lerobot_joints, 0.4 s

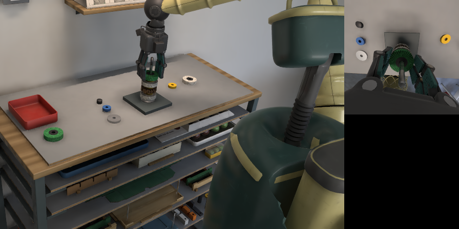R joints 145 10 47 99 -34 -66 54, 672 64 133, 0 0 -100, 0 -100 0, 56. Torso joints 455. Camera -475 658 756, 73 -45 -52, -46 -88 12
{"j1.pos": 145.1, "j2.pos": 10.0, "j3.pos": 46.7, "j4.pos": 98.6, "j5.pos": -34.3, "j6.pos": -66.0, "j7.pos": 53.6, "grip.pos": 50, "t1.pos": 455.3}

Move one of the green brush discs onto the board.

{"j1.pos": 145.8, "j2.pos": 10.1, "j3.pos": 47.0, "j4.pos": 97.7, "j5.pos": -33.5, "j6.pos": -67.4, "j7.pos": 53.0, "grip.pos": 44, "t1.pos": 455.3}
